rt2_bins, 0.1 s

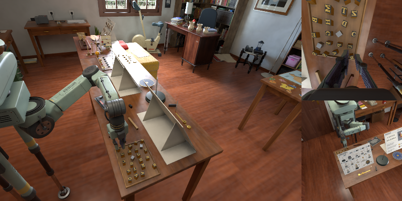R 560 -184 83, 0 1 -100, -99 -13 0, 18. Base. Camera 457 -680 746, 37 71 -60, 90 -42 6

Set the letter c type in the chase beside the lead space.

0 128 116 127 128 127 119 217 128 128 128
